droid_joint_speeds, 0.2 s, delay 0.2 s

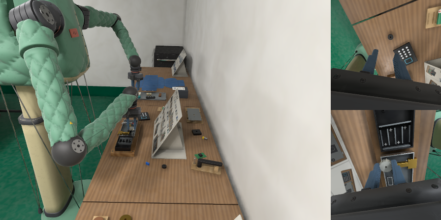R joints 24 36 -68 125 -145 99 -20, 426 -56 100, 0 -1 -100, -100 -9 0, 26. L joints 78 81 -122 136 -126 63 -57, 397 395 183, 0 0 -100, 85 -52 0, 36. Torso joints 933. Base. Camera 603 -1183 745, 1 91 -42, 100 0 3

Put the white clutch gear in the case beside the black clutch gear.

[0.10, -0.22, -0.30, -0.16, -0.07, -0.07, 0.17, 1.00, 0.00, 0.00, 0.00, 0.01, -0.01, 0.01, 0.01, 0.67, 0.000, 0.000, 0.000, 0.00]
